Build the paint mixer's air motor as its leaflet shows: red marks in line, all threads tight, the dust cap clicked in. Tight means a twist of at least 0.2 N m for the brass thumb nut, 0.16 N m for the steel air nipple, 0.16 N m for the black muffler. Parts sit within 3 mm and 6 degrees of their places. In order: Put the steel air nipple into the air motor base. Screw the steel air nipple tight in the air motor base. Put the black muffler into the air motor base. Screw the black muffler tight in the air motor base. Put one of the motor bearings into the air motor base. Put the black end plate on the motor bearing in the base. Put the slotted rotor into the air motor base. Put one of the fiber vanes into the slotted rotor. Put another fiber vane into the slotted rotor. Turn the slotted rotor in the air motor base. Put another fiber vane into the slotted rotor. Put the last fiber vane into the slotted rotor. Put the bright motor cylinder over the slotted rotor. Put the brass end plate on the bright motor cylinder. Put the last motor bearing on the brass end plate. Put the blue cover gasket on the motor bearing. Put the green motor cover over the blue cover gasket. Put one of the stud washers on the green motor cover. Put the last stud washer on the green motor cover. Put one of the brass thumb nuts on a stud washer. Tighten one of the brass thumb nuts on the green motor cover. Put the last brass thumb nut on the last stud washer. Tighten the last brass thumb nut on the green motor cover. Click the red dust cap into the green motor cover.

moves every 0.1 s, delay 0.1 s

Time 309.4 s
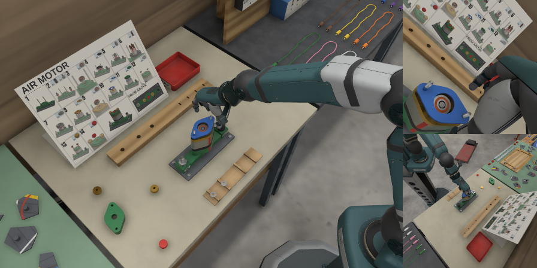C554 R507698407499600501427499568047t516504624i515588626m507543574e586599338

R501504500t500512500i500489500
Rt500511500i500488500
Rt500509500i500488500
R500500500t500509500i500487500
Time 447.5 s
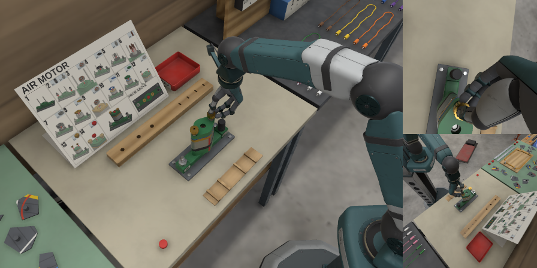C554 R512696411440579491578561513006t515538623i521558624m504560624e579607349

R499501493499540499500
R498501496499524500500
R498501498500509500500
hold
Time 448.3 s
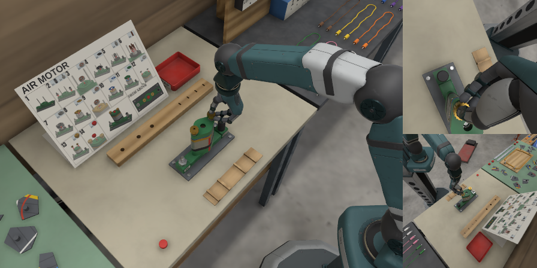C554 R513696410443580519576560475006t515538623i521558625m504560625e579605346

R499498506500469500500t500495500i500504500m500504500
R498498508500456500500t500490501i500509500m500509500
R498498509500449500500t500490501i500510500m500508500
R496498508500445500500i500506501m500504501
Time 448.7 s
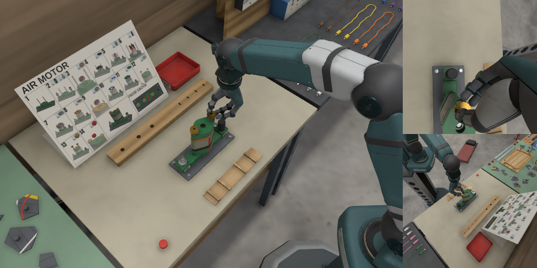C554 R512696411440580491579560512018t514532624i521564625m504566625e579606348

R495498507500444500500t501496500m500501500
R493499505500444500500
R492500503500444500500t501498500i500499500
R491500502500443501500
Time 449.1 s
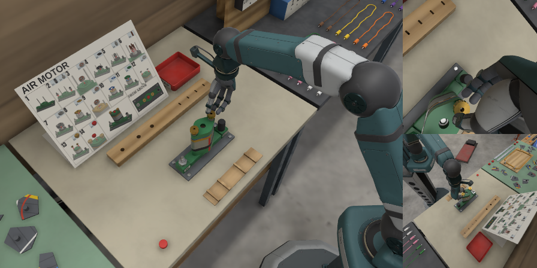C554 R510695412465580451547560564027t515527624i521569626m504569625e577610353

R491500501500444501500
R491500500500444501500
R492500498500444500500
R493500496500444500500
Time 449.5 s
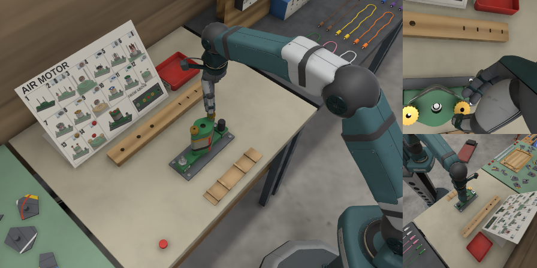C554 R509695412511580440486560578028t515525624i521568626m504569625e571616357

R494500494500444500500
R495500492500444501500
R496500492500444500500
R498501492500444500500
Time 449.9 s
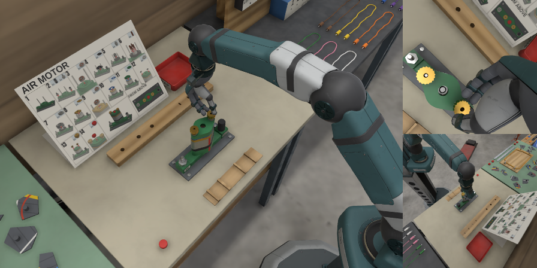C554 R508695410550580466434560545028t515525624i521568626m504569625e567620358

R500503491500445500500t500504500i500494499m500496500
R501504492500451500500i500494499
R502503494500460500500t500504500i500495500m500496500
R502502497500476500500t500504500i500496500m500496500
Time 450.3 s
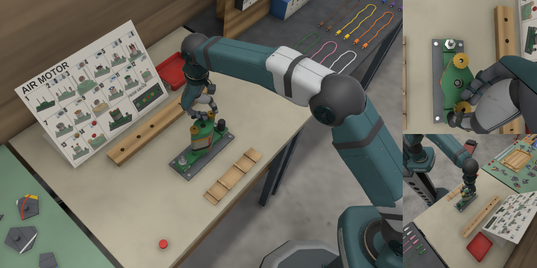C554 R508696408560580508421560489021t516529624i521563625m504565625e565619355

R501501500500493500500i500501500m500496500
R499500503500514500500t499503500m500496500
R499500505500532500500t499504500m500501500
R500500507500545500500
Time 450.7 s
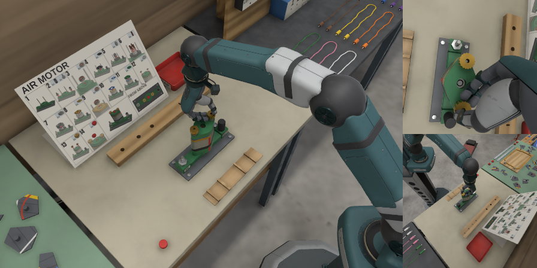C554 R508696409560580508421560489015t515532624i521564625m504562625e565619354

R501500508500553500500t500504500i500501500
R502500509500556500500t500504500
R503500509500557500500t501500500
R505500507500557500500t501505498i499496499m500498499
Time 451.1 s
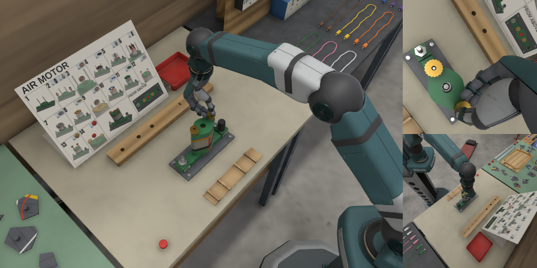C554 R508696410550580465434560545014t515535624i521565625m504564625e566621357

R507500506500557500500
R508500505500557500500t501505498m500498499
R508500503500557500500i500498500
R508500501501557500500m500499500
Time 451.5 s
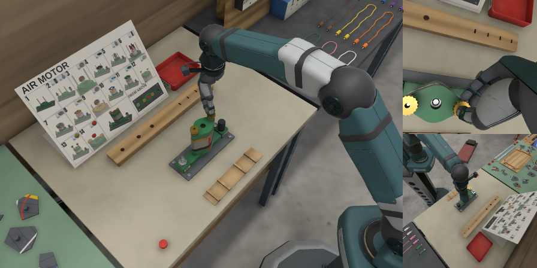C554 R509696412509580440488561579008t515539623i521562624m504562624e570618358

R508501499501558500500
R508501498500558500500
R508501496500557500500
R507501494500557500500
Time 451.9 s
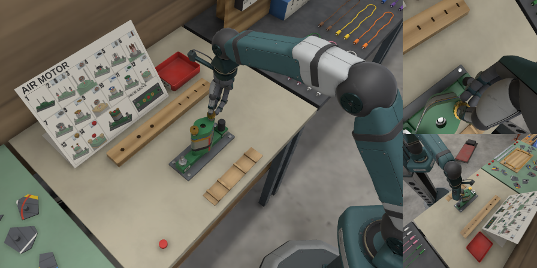C554 R511696412463580453549560563008t515538623i521561625m504562624e576611354

R506501492500557500500
R504501492499557500500
R502501492499556500500
R501501492499550500500
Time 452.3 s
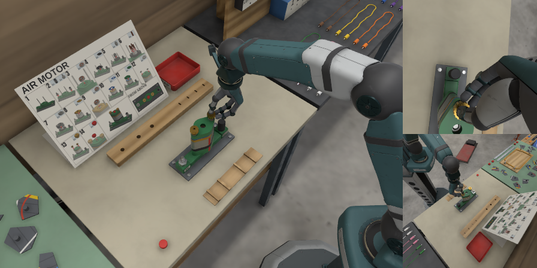C554 R512696410439580501580561500008t515538623i521561625m504562624e579606347

R500501493499541500500
R499501497499524500500
hold
hold
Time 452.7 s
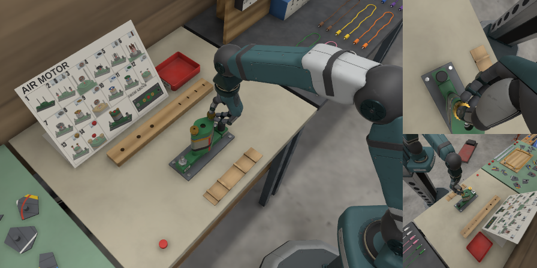C554 R512696409444579523574561470008t515538623i521561625m504562624e579605345

R500501500500500500500
hold
hold
R499500501
R499499501500497499500t501499500i500502500m500502500
